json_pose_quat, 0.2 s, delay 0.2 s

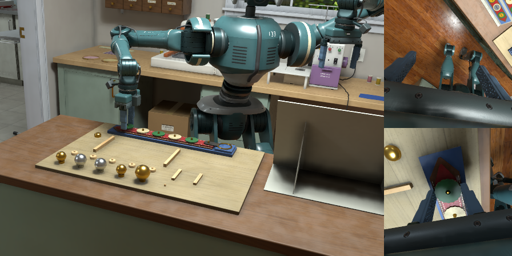R 167 -484 50, 0 0 -100, -85 53 0, 46. L 364 204 322, 0 0 -100, 0 -100 0, 110. Base. Camera 1588 -613 581, -90 24 -35, 23 97 6
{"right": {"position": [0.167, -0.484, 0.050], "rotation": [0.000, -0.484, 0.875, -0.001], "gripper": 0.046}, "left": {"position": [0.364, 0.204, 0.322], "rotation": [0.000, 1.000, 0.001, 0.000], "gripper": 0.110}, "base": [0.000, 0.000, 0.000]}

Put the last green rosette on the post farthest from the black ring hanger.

{"right": {"position": [0.167, -0.484, 0.042], "gripper": 0.036}}
